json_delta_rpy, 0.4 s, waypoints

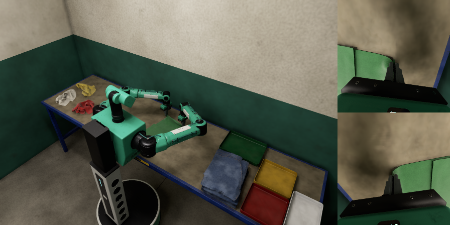R 660 -90 61, -3 0 -100, -100 7 3, 3. L 678 131 60, -2 0 -100, 100 -7 -2, 4. Base. Camera -609 -1009 1470, 59 51 -63, 65 -76 0

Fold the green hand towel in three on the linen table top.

{"right": {"position": {"x": -0.9, "y": -0.5, "z": 3.2}, "rotation": {"roll": 0.0, "pitch": -0.1, "yaw": 0.0}, "grip": 0.00}, "left": {"position": {"x": -0.9, "y": 0.4, "z": 4.1}, "grip": 0.04}, "base": {"forward": 0.1, "left": 0.0, "turn_left": 0.0}}
